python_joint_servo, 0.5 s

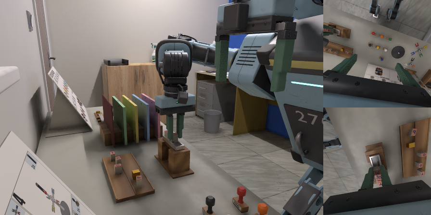R joints -29 117 63 130 98 -81 157, 405 -282 108, 0 0 -100, 100 -8 0, 19. L joints 141 9 -72 91 -71 110 -92, 432 -6 312, 0 0 -100, 0 100 0, 110. Torso joints 310. Base. Camera 735 265 365, -45 -86 -26, -89 46 -1
right.servo_j([-0.504, 2.034, 1.094, 2.263, 1.708, -1.411, 2.749])
right.gripper.move(0.019)
left.servo_j([2.468, 0.162, -1.250, 1.585, -1.233, 1.921, -1.606])
left.gripper.move(0.110)
torso.move(0.310)
base.move(0.000, 0.000, 0.000)

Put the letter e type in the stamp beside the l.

right.servo_j([-0.510, 2.029, 1.085, 2.268, 1.695, -1.403, 2.749])
right.gripper.move(0.000)
